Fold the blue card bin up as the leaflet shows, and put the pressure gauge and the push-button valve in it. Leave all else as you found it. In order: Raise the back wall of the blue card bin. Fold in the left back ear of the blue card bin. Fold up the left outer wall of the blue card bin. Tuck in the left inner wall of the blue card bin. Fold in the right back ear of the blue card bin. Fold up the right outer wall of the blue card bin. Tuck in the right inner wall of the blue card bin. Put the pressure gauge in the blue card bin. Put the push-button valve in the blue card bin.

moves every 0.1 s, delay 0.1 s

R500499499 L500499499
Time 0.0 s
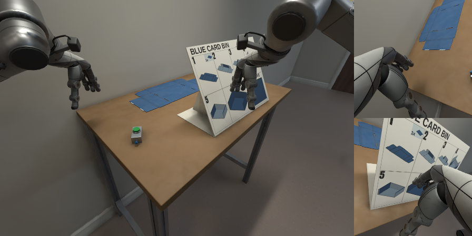C533 R546550362500600500499500600104t509490633i525612635m507613635r489613631e621535308 L429552366500600500501500400104t509510633i525388635m506387635r489387631e365545296 E499532

R500498499 L500498499
R500494499e499496501 L500494499e501496502
R500489499e500491501 L501489499e501491501
R501484499e500485501 L501484499e501485501
R501480498e500481501 L500480498e501481501
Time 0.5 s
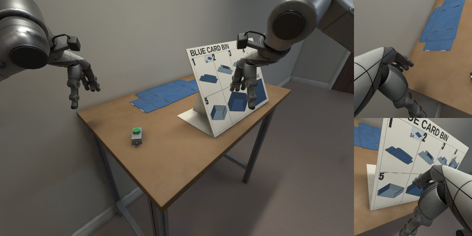C533 R546550362500600500499500600104t509490633i525612635m507613635r489613631e621534308 L429552366500600500501500400104t509510633i525388635m506387635r489387631e365544296 E499532

R500475499e499477501 L500475498e501477501
R500471499e498475501 L500471499e502476502
R500472499e498477501 L500472499e503477503
R500477499e499480501 L500476499e502480503
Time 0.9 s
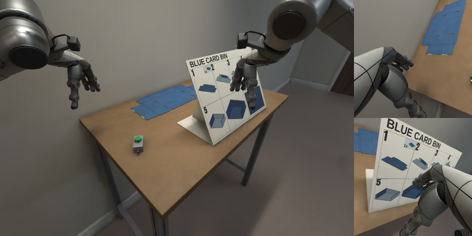C533 R547549363500600500499500600104t509490633i525612635m507613635r489613631e620534308 L429551366500600500501500400104t509510633i525388635m506387635r489387631e365544296 E499532

R500477499e499480502 L500477499e501480502
R500476499e499479501 L501476499e501478502
R500478498e499480501 L501477499e501479502
R501480498e500481501 L500479499e501481501
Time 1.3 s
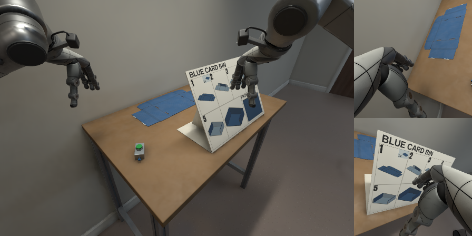C533 R546548362500600500499500600104t509490633i525612635m507613635r489613631e620533308 L429550366500600500501500400104t509510633i525388635m506387635r489387631e365543296 E499532

R501478499e500480501 L500479499e501480501
R500477499e499478501 L500477499e501479501
R500477499e499479501 L500477499e501479502
R500477499e499479501 L500477499e501479502
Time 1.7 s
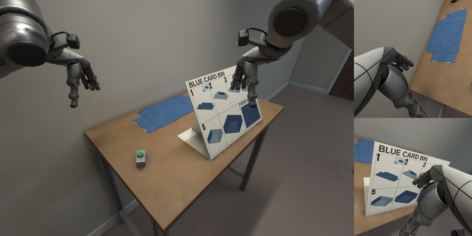C533 R546549362500600500499500600104t509490633i525612635m507613635r489613631e620533308 L429551366500600500501500400104t509510633i525388635m506387635r489387631e365543296 E499532

R500477499e499479501 L501477498e501479502
R500477499e499479501 L501476498e501479502
R501477499e499480501 L500477499e501479502
R501478498e499480501 L500478499e501480501
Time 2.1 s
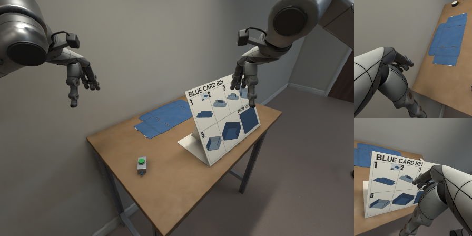C533 R546549362500600500499500600104t509490633i525612635m507613635r489613631e620533308 L429551366500600500501500400104t509510633i525388635m506387635r489387631e365543296 E499532

R500479498e499481501 L500479499e501481502
R500479499e499480501 L500478499e501481502
R500479499e499480501 L500479499e501480502
R500478499e499480501 L500478498e501480501
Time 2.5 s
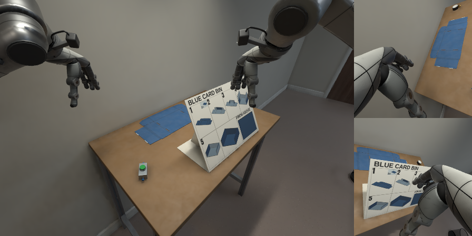C533 R547549362500600500499500600104t509490633i525612635m507613635r489613631e620533308 L429551366500600500501500400104t509510633i525388635m506387635r489387631e365543296 E499532

R500480498e499482501 L500480498e501482502
R500482499e500483501 L500481499e501483502
R500485499e501484501 L501485499e500483501
R501489499e500489501 L501489499e500488501
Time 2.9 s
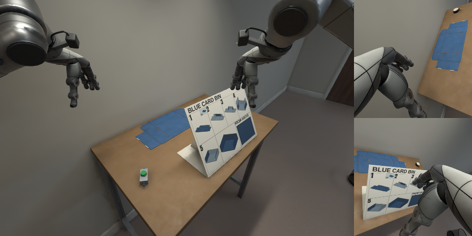C533 R546550362500600500499500600104t509490633i525612635m507613635r489613631e621535308 L429552366500600500501500400104t509510633i525388635m506387635r489387631e365545296 E499532

hold
hold
hold
hold
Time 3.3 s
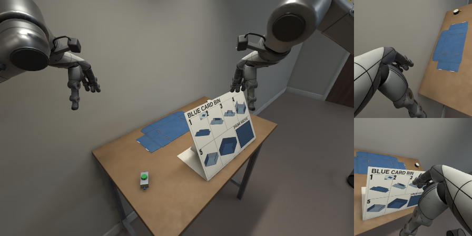C533 R547551362500600500499500600104t509490633i525612635m507613635r489613631e621535308 L429553366500600500501500400104t509510633i525388635m506387635r489387631e364545296 E499532

hold
hold
B501497504
B502490510
B504482519
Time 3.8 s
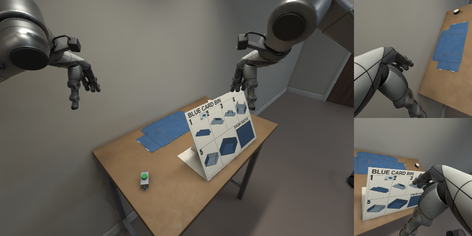C533 R547550362500600500499500600104t509490633i525612635m507613635r489613631e622535308 L429553366500600500501500400104t509510633i525388635m506387635r489387631e365545296 E499532

B506475527
B509468536
B511460543
B513454551
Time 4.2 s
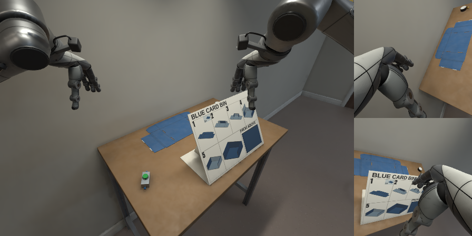C533 R547550363500600500499500600104t509490633i525612635m507613635r489613631e621535308 L429552366500600500501500400104t509510633i525388635m506387635r489387631e365545296 E499532

B515449557
B517443563
B518438567
B519434572
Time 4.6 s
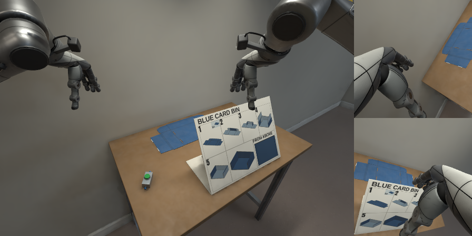C533 R547550363500600500499500600104t509490633i525612635m507613635r489613631e621535308 L429553366500600500501500400104t509510633i525388635m506387635r489387631e365545296 E499532

B521432575
B522429579
B523428580
B522428581
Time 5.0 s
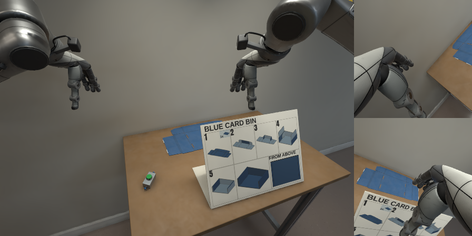C533 R547551363500600500499500600104t509490633i525612635m507613635r489613631e621535308 L429552366500600500501500400104t509510633i525388635m506387635r489387631e365545296 E499532

R500499499 B522428580
B522429579
B522430577
B520433573
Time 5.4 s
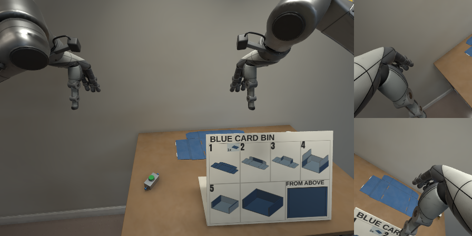C533 R546550363500600500499500600104t509490633i525612635m507613635r489613631e620535308 L429552366500600500501500400104t509510633i525388635m506387635r489387631e364545296 E499532

B519437570
B517442565
B516446559
B514452553
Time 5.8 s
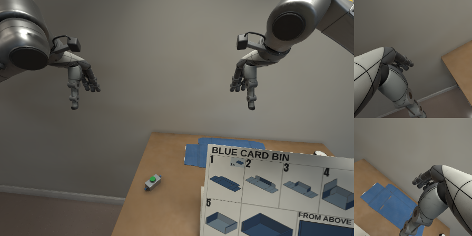C533 R546551362500600500499500600104t509490633i525612635m507613635r489613631e620535308 L429552366500600500501500400104t509510633i525388635m506387635r489387631e364545295 E499532

B512458546
B509465538
B507472531
B505480523
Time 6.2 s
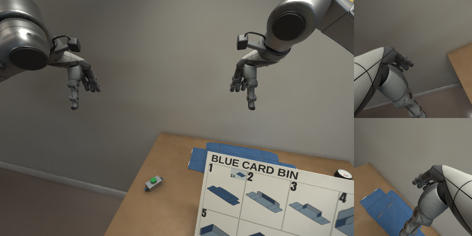C533 R546551362500600500499500600104t509490633i525612635m507613635r489613631e620535306 L429552366500600500501500400104t509510633i525388635m506387635r489387631e363545296 E499532

B503488514
hold
hold
hold
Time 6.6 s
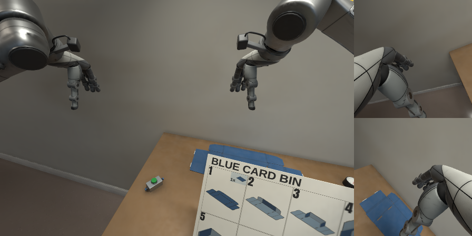C533 R546550362500600500499500600104t509490633i525612635m507613635r489613631e621535308 L429552366500600500501500400104t509510633i525388635m506387635r489387631e364545295 E499532

hold
hold
hold
E495509
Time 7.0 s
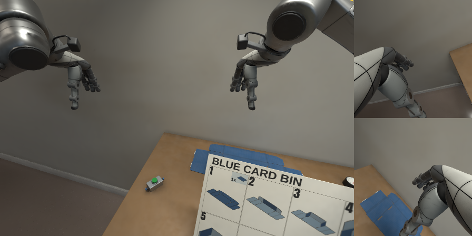C533 R546550362500600500499500600104t509490633i525612635m507613635r489613631e621535308 L429552366500600500501500400104t509510633i525388635m506387635r489387631e364545295 E499532

E483530
E471553
E467561
E474547
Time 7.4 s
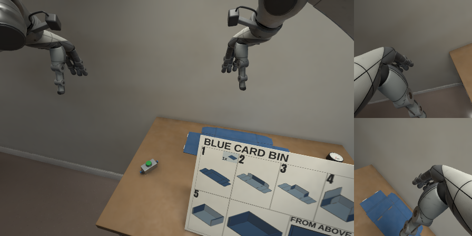C542 R535547368500600500490500599104t509490633i525612635m507613635r489613631e613532320 L417549361500600500510500400104t509510633i525388635m506387635r489387631e359541285 E494542

hold
hold
hold
hold
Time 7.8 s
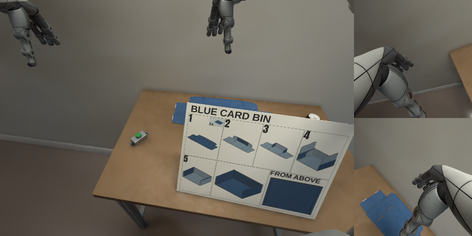C547 R527545370500600500485500599104t509490633i525612635m507613635r489613631e609530327 L410547358500600500515500401104t509510633i525388635m506387635r489387631e356540279 E491547

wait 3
Re503488495
Re507474488
Re508466484
Re506467484
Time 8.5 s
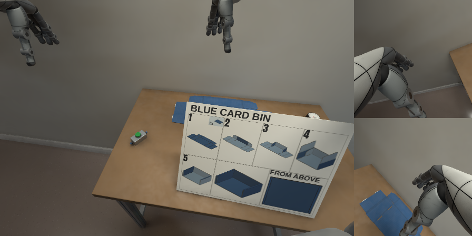C547 R527545370500600500485500599104t509490633i525612635m507613635r489613631e611521322 L410547357500600500515500401104t509510633i525388635m506387635r489387631e356540279 E491547

Re504468484
Re502469484
Re501471485
Re499471485
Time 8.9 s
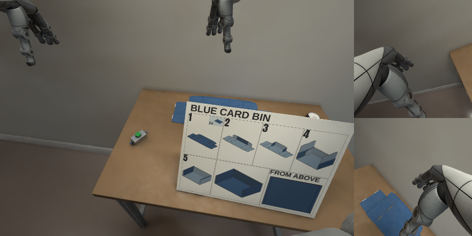C547 R527545371500600500485500599104t509490633i525612635m507613635r489613631e612508316 L410547358500600500515500401104t509510633i525388635m506387635r489387631e356540279 E491547

Re497472485
Re495473486
Re494473486
Re492473486
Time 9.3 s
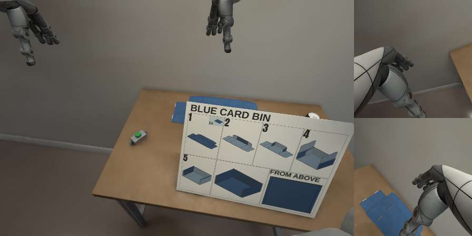C547 R527545371500600500485500599104t509490633i525612635m507613635r489613631e611496309 L410547358500600500515500401104t509510633i525388635m506387635r489387631e356540279 E491547

Re491473486
Re491479489
hold
hold
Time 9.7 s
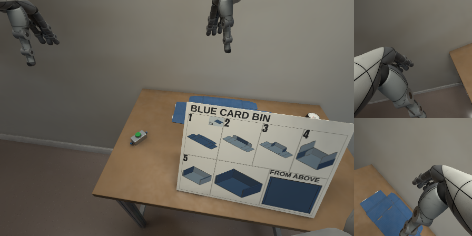C547 R527545371500600500485500599104t509490633i525612635m507613635r489613631e609488304 L410547358500600500515500401104t509510633i525388635m506387635r489387631e357540279 E491547

hold
hold
hold
Ri499500500m500497500
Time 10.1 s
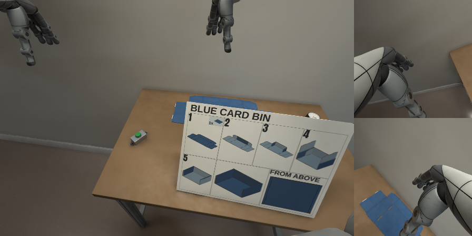C547 R527545371500600500485500599104t509490633i525612635m507613635r489613631e609488304 L410547358500600500515500401104t509510633i525388635m506387635r489387631e356540279 E491547

Ri497500500m499479497r499486501
Ri494500500m499449481r499458493
Ri493500499m500442455r500436464
Rm501462452r501451446
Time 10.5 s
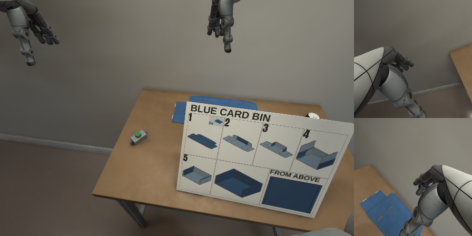C547 R527545371500600500485500599080t509490633i519612635m505560613r487565620e609488304 L410547358500600500515500401104t509510633i525388635m506387635r489387631e356540279 E491547

Rm501487468r502477455
Rm501499489
Rm500500496r501499493
Rr500501495
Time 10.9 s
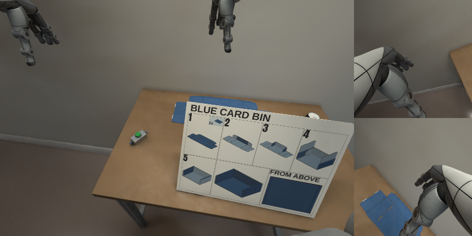C547 R527545371500600500485500599074t509490633i517612634m507548581r489543575e609488304 L410547358500600500515500401104t509510633i525388635m506387635r489387631e356540279 E491547

hold
hold
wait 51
R502501499t500501500i499497501 L502500499
R509510501500502500500t500502501i499498501 L512507503500501500500t500499500i500501500m500501500r500501500
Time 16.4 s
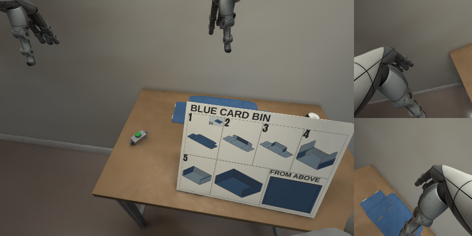C547 R528546371500600500485500599073t509491633i516611634m506547580r489544571e609488304 L411547358500600500515500401104t509510633i525388635m506387635r489387631e357540279 E491547

R518521504499504500500t501503500i500496501 L523514508499502499500i500502500m500502500r500502500
R526531506498505500500t500503501 L535522513498503499500t500496501i500502501r500502500
R531536508498505500500t500501500i500497500e511513501 L542526516498503499500i500503500
R532538508498506499500t500502500i500497500 L545529516498503499500i500502501r500503500
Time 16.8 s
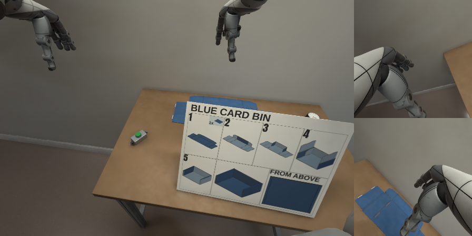C547 R536557373500600498491502600068t509494634i516607635m506547580r489544571e613493304 L423556363501600497512497401100t509507634i525391636m506389635r489389631e362544289 E491547

R531538507498507499500t500502499i500496500 L544528515498503498500t500493501i500504501m500502500r500504500
R530538506499506499500t501504500i500496500 L544529515498504498500t500500499i500501500r500501500
R530538507499506500500t501505500i500496500 L544529516498504498500t500498499i500503499m500504500r500503500
R531537508499506500500t501505500i500497500 L545530516499504498500t499499500i500499500m500502500r500503500
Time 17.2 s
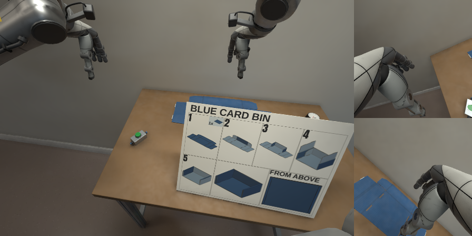C547 R549573376501600495500505600061t510498634i516602635m506547580r489544571e618499304 L441568369503600493506493400094t510504634i525394636m506392635r489392631e373552301 E491547

R531538508498507499500t501505500i500496500e505513504 L545530517499503498500t500486501i500506501m500505500r500504500
R530538507498507499500t501505500i500496500e503512505 L544530516498503498500t500499500i500501500m500501500r500501500
R529537507498506499500t500509501i500490501m500500499r500500499 L543528516498504498500t500500499i500501499m500504500r500503500
R531538507499506499500t500501500i500498500m500499500r500499500 L543529516499504498500i500500499m500504500r500503500
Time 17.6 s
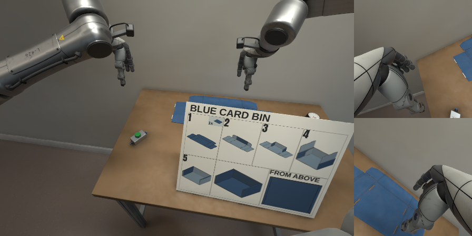C547 R562589380501600491509508599050t511505634i516595636m506547580r489544571e621505305 L460580377505599490501490401087t510499634i525396636m506395635r489396631e386558310 E491547

R531538507499506499500t500502500i500497498 L544529516499503498500t500499499i500503499m500505500r500504500
R531538507499507500500t501502497i500498496m500500501 L544530516499503498500t500498500i500504500
R531538508498507500500i500496496 L544530516499504498500t500492501i500503501m500502500r500503500
R531536508499506499500t501504496i500497496e499515510 L542530516499504498500t500498500i500502500r500501500e537511514
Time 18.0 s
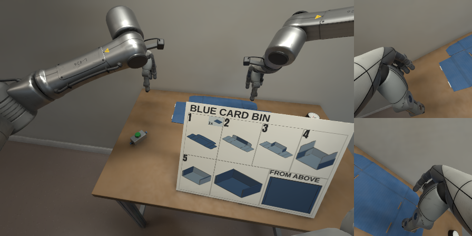C547 R575606383500599489519511598044t512509632i516590632m506547580r489543571e623512307 L478593383506599486496487401080t511496634i525400636m506400635r489400631e401565318 E491547

R531535508499506499500t502505495i500496496e498514510 L541528516499503498500t500496500i500502500m500501500r500503500
R532533508499506499500t501505495i500497496 L542528516499503498500t500484499i500509500m500505500r500503500
R533533508499506499500t500506498i500496499m500500499 L543529516499503498500t500499500i500501500m500503500r500503500
R533534508499506499500t501515498i502485497m500500497r500501498 L544530517499503498500t500503500i500502500m500504500r500503500
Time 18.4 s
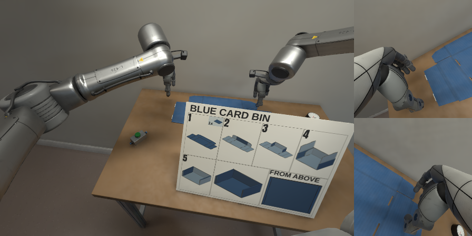C547 R590622388500599486528514595033t514517627i517584628m506547580r489543571e623518310 L498607391507598482490483402067t512488634i525405636m506404635r489404631e418569322 E491547

R530534507499506499500t501501498i500498497m501500500r500501500 L544529517499503498500t499502500m500501500
R522530505499505499500t500499496i499501496m500500501 L543529517499503498500t500499500i500502500m500501500
R513524502t500497497i499504498r500500501 L541528516499503497500t500499500i500499500m500502500r500502500
R506513500t500499498i500501499 L539529515499503497500i500503500m500504500r500503500
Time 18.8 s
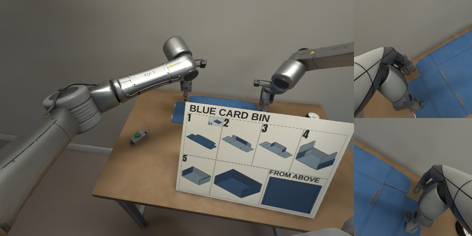C547 R598633390500599484533515593030t514519623i516581624m507547580r489544571e622525313 L514618397509597478486480403067t512489634i525406636m506405635r489406631e438571324 E491547

R501504499t500500499i500501500 L536529514500503498500t500496500i500501500m500501500r500503500
L528526510500502499500t501484499i500508500m500503500
L517522506501501499500t500500499i500500499m500502500e535497495
L506513503t499505500i500501500
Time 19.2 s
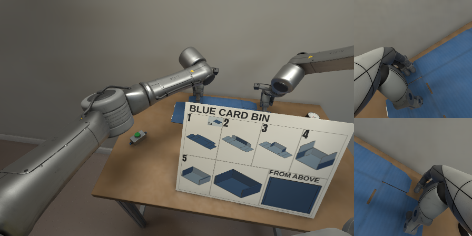C547 R598635390500599484533515593030t514519622i516582624m506547580r489544571e621526313 L527629402509597476482478404054t514480634i525411636m506409635r489408631e457571322 E491547

hold
hold
hold
L499499498
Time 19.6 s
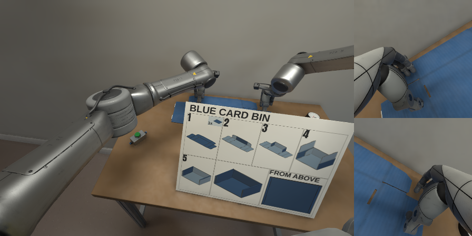C547 R598634390500599484533515593030t514519622i516582624m506547580r489544571e622526313 L527630403510597477482479404063t512489634i525410636m506410635r489408631e458571322 E491547

hold
R499498498 L499498497
hold
L498498497
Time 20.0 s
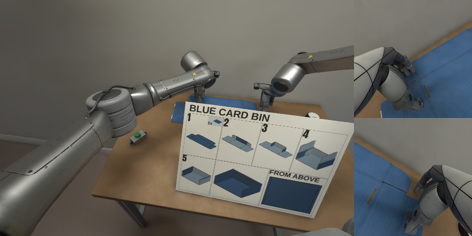C547 R598634390500599484533515593030t514519622i516582624m506547580r489544571e622526313 L527630403510597477482479404063t512489634i525410636m506410635r489408631e458571322 E491547

hold
R499498498
hold
R499502498 L499501497
R499508498500501500500e495505507 L499507497e506498499
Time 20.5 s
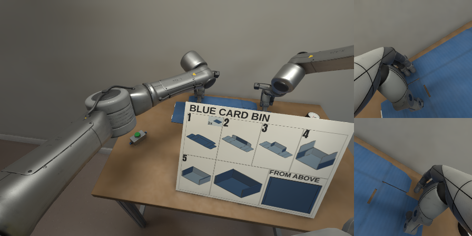C547 R598635390500599484533515593030t514519622i516582624m506547580r489544571e622526313 L527630402510597477482479404063t512489634i525410636m506410635r489408631e457571322 E491547

R499511498e494506508 L499511497500501499500e506496501
R499509498e495506507 L499508498e506496501
R497505497 L499504498e506498500
R494501496 L499502497
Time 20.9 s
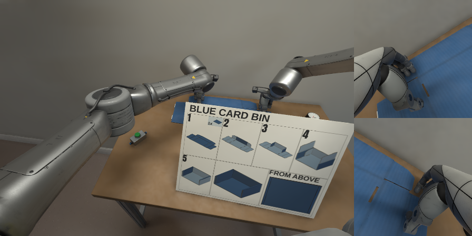C547 R598639390500599485534514593030t514519622i516582623m506547580r489544571e620527315 L527634403510597478481480404062t512489634i525410636m506411635r489408631e457570322 E491547

R488501496 L494502497m500499501
R480501497 L484502497m500498501e486499503
R470500497 L471502497
R461500497 L461502497
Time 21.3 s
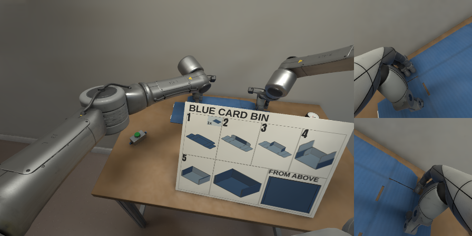C547 R591639389500599485534514593030t514519622i516582623m506547580r489544571e617527318 L522634402510597478481481404062t512489634i525410636m507411635r489409631e449570324 E491547

R456500497 L455501497
R455500497 L454501497m500497502
R455500497e476502519 L455501496m500497502
R456500497e473501520 L456502496m500496502
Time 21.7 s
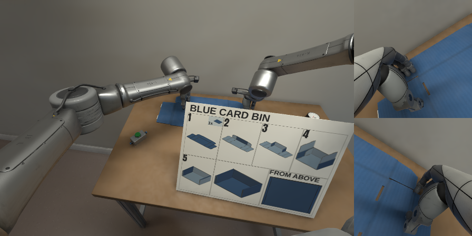C547 R574639388500599485534514593030t514519622i516582623m506547580r489544571e610526324 L505634402511597479481481404062t512489634i525410636m507411635r489409631e432571324 E491547

R455500497e472501519 L455502497m499496501
R454500497e472503518 L455502497m499496501
R454500497e472504517 L455502497m499496501
R455500497e470504517 L455502497
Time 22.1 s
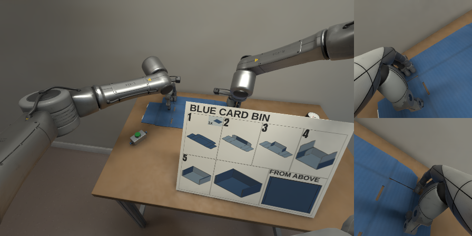C547 R557638388500599485534514593030t514519622i516582623m506547580r489544571e599526331 L488634401511597479481481404063t512489634i525410636m506410635r489409631e416572321 E491547

R455500497 L455502497
R455500497 L455502497
R455500497 L455502497
R455500497i500501501 L455502497
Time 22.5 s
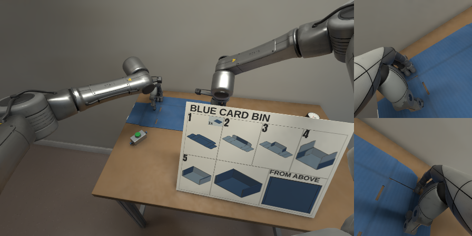C547 R539638387500599485534514593030t514519622i516582623m506547580r489544571e587528337 L470634401510597478481481404063t512489634i525410636m506409636r489409631e404572317 E491547

R455500497 L455502497
R456500497 L455502496
R466498498 L465499497
R483493499 L481495498
